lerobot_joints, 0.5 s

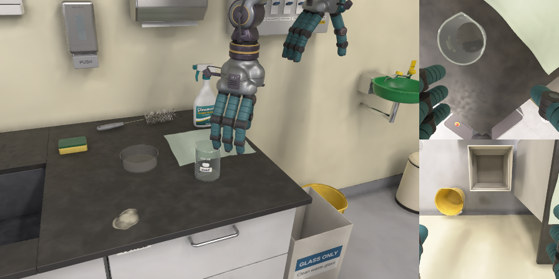R joints -20 50 0 79 -22 60 -57, 752 42 1190, 0 0 -100, 0 100 0, 202, tips 0 -119 232, 37 116 235, 0 116 235, -37 116 235. L joints -2 39 -38 113 13 25 96, 548 465 1005, 0 0 -100, 70 -71 0, 139, tips 0 85 232, 37 -82 235, 0 -82 235, -37 -82 235. Torso joints 276. Camera -264 894 1444, 82 -34 -46, -37 -93 3
{"right_j1.pos": -20.1, "right_j2.pos": 49.6, "right_j3.pos": 0.3, "right_j4.pos": 79.1, "right_j5.pos": -22.1, "right_j6.pos": 60.4, "right_j7.pos": -57.2, "right_grip.pos": 100, "right_thumb_x.pos": 0.0, "right_thumb_y.pos": -119.0, "right_thumb_z.pos": 232.1, "right_index_x.pos": 36.8, "right_index_y.pos": 116.3, "right_index_z.pos": 234.7, "right_middle_x.pos": 0.0, "right_middle_y.pos": 116.3, "right_middle_z.pos": 234.7, "right_ring_x.pos": -36.8, "right_ring_y.pos": 116.3, "right_ring_z.pos": 234.7, "left_j1.pos": -1.9, "left_j2.pos": 39.4, "left_j3.pos": -38.2, "left_j4.pos": 113.1, "left_j5.pos": 13.4, "left_j6.pos": 24.5, "left_j7.pos": 95.5, "left_grip.pos": 69, "left_thumb_x.pos": 0.0, "left_thumb_y.pos": 84.9, "left_thumb_z.pos": 232.2, "left_index_x.pos": 36.8, "left_index_y.pos": -82.4, "left_index_z.pos": 234.7, "left_middle_x.pos": 0.0, "left_middle_y.pos": -82.4, "left_middle_z.pos": 234.7, "left_ring_x.pos": -36.8, "left_ring_y.pos": -82.5, "left_ring_z.pos": 234.7, "t1.pos": 275.6}

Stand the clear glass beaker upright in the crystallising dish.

{"right_j1.pos": -20.1, "right_j2.pos": 49.6, "right_j3.pos": 0.3, "right_j4.pos": 79.1, "right_j5.pos": -22.1, "right_j6.pos": 60.3, "right_j7.pos": -57.2, "right_grip.pos": 100, "right_thumb_x.pos": 0.0, "right_thumb_y.pos": -119.0, "right_thumb_z.pos": 232.1, "right_index_x.pos": 36.8, "right_index_y.pos": 116.3, "right_index_z.pos": 234.7, "right_middle_x.pos": 0.0, "right_middle_y.pos": 116.3, "right_middle_z.pos": 234.7, "right_ring_x.pos": -36.8, "right_ring_y.pos": 116.3, "right_ring_z.pos": 234.7, "left_j1.pos": 5.9, "left_j2.pos": 41.4, "left_j3.pos": -36.6, "left_j4.pos": 104.1, "left_j5.pos": 13.7, "left_j6.pos": 29.5, "left_j7.pos": 90.6, "left_grip.pos": 69, "left_thumb_x.pos": 0.0, "left_thumb_y.pos": 85.4, "left_thumb_z.pos": 232.2, "left_index_x.pos": 36.9, "left_index_y.pos": -82.5, "left_index_z.pos": 234.6, "left_middle_x.pos": 0.0, "left_middle_y.pos": -82.5, "left_middle_z.pos": 234.6, "left_ring_x.pos": -36.9, "left_ring_y.pos": -82.5, "left_ring_z.pos": 234.6, "t1.pos": 275.6}
